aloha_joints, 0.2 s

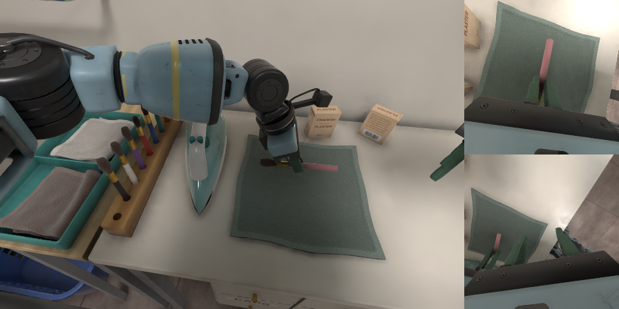R joints 139 62 -93 121 -75 97 -69, 420 -285 1012, 0 0 -100, -79 -62 0, 56. L joints 123 11 -102 82 108 -54 -23, 531 -83 895, -1 -47 -88, -100 -3 2, 11. Torso joints 380. Base. Head 9 49. Camera 201 12 1279, 65 10 -75, 15 -99 0
[2.152, 0.197, -1.773, 1.433, 1.881, -0.947, -0.400, 0.10, 2.424, 1.085, -1.625, 2.108, -1.302, 1.701, -1.201, 0.51, 0.380, 0.000, 0.000, 0.000, 0.152, 0.848]

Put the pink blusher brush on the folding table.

[2.137, 0.185, -1.778, 1.422, 1.858, -0.936, -0.432, 0.06, 2.424, 1.085, -1.624, 2.110, -1.301, 1.702, -1.200, 0.51, 0.379, 0.000, 0.000, 0.000, 0.154, 0.849]
